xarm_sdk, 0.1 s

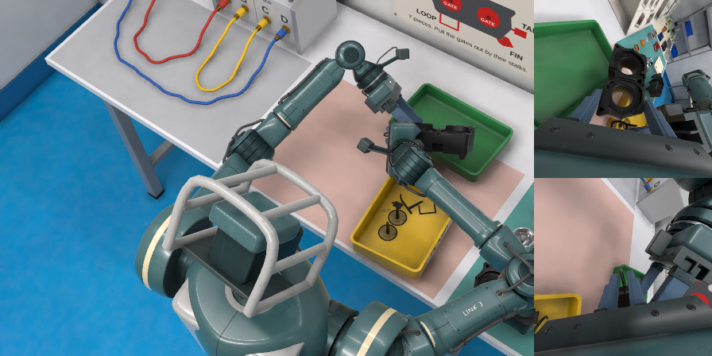R 544 16 117, 59 55 -60, 58 23 78, 16. L 587 -19 127, -13 -83 -55, -72 -30 63, 73. Base. Camera -365 -492 1594, 39 39 -83, 54 -83 -14
right.set_servo_cartesian([544.3, 16.3, 116.8, 127.6, -10.7, 124.9])
right.set_gripper_position(126)
left.set_servo_cartesian([586.6, -18.7, 127.2, 130.9, -33.5, -34.7])
left.set_gripper_position(567)
base.move(0.0, 0.0, 0.0)

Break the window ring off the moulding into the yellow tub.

right.set_servo_cartesian([547.1, 19.3, 114.3, 127.5, -10.7, 124.9])
left.set_servo_cartesian([586.6, -18.5, 127.6, 130.8, -33.6, -34.6])
left.set_gripper_position(492)
